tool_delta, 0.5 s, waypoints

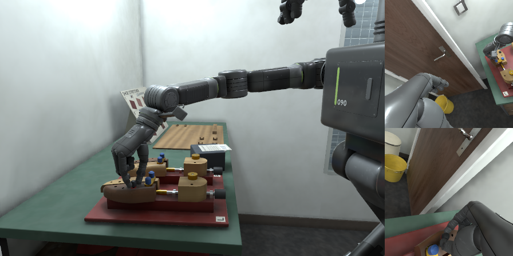R -146 265 581, 2 100 -1, -75 1 -66, 3, tips 15 33 125, 16 58 126, 7 45 66, -10 41 59, -21 41 53. L 197 -83 422, 0 100 0, 97 0 25, 96, tips 15 12 123, 21 -106 124, 4 -106 125, -13 -107 122, -28 -104 102. Base. Camera 361, 0 22 98, 100 0 0

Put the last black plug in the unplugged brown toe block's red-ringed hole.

R500500503500498501497t500501500i500499500m500499500r501500501l501500500 L501500500500500501500 B500501500
